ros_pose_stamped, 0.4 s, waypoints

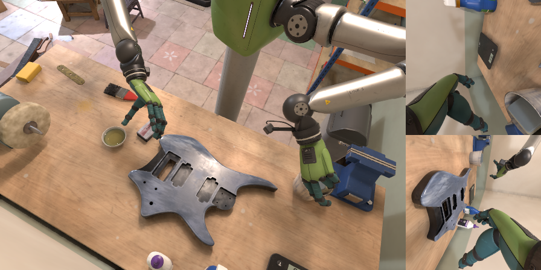R 599 105 178, 74 36 -56, -42 91 3, 96, tips 15 -9 124, 21 103 125, 4 104 125, -12 104 122, -28 101 104. L 339 573 196, -38 69 -61, -88 -47 2, 93, tips 15 7 124, 24 -101 125, 7 -100 125, -10 -40 66, -22 -39 60. Camera 750 473 788, -38 -33 -86, -73 68 7
right_pose: {position: {x: 0.5994, y: 0.1047, z: 0.1776}, orientation: {x: -0.181, y: 0.865, z: 0.112, w: 0.454}}
right_gripper: {position: 0.0960}
right_thumb: {thumb_x: 0.0146, thumb_y: -0.0094, thumb_z: 0.1238}
right_index: {index_x: 0.0212, index_y: 0.1032, index_z: 0.1250}
right_middle: {middle_x: 0.0037, middle_y: 0.1036, middle_z: 0.1253}
right_ring: {ring_x: -0.0123, ring_y: 0.1041, ring_z: 0.1220}
right_little: {little_x: -0.0277, little_y: 0.1013, little_z: 0.1040}
left_pose: {position: {x: 0.3391, y: 0.5728, z: 0.1955}, orientation: {x: -0.767, y: 0.469, z: 0.381, w: 0.218}}
left_gripper: {position: 0.0930}
left_thumb: {thumb_x: 0.0146, thumb_y: 0.0075, thumb_z: 0.1244}
left_index: {index_x: 0.0239, index_y: -0.1011, index_z: 0.1252}
left_middle: {middle_x: 0.0068, middle_y: -0.1000, middle_z: 0.1254}
left_ring: {ring_x: -0.0099, ring_y: -0.0404, ring_z: 0.0663}
left_little: {little_x: -0.0216, little_y: -0.0393, little_z: 0.0598}

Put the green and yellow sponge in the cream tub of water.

right_pose: {position: {x: 0.5994, y: 0.1046, z: 0.1777}, orientation: {x: -0.182, y: 0.865, z: 0.112, w: 0.454}}
right_thumb: {thumb_x: 0.0147, thumb_y: -0.0086, thumb_z: 0.1238}
right_index: {index_x: 0.0212, index_y: 0.1034, index_z: 0.1249}
right_ring: {ring_x: -0.0122, ring_y: 0.1036, ring_z: 0.1220}
right_little: {little_x: -0.0281, little_y: 0.1026, little_z: 0.1032}
left_pose: {position: {x: 0.3632, y: 0.5729, z: 0.2086}, orientation: {x: -0.752, y: 0.494, z: 0.370, w: 0.233}}
left_gripper: {position: 0.0960}
left_thumb: {thumb_x: 0.0147, thumb_y: 0.0091, thumb_z: 0.1235}
left_index: {index_x: 0.0238, index_y: -0.1031, index_z: 0.1252}
left_middle: {middle_x: 0.0068, middle_y: -0.1029, middle_z: 0.1254}
left_ring: {ring_x: -0.0099, ring_y: -0.0402, ring_z: 0.0656}
left_little: {little_x: -0.0210, little_y: -0.0393, little_z: 0.0591}
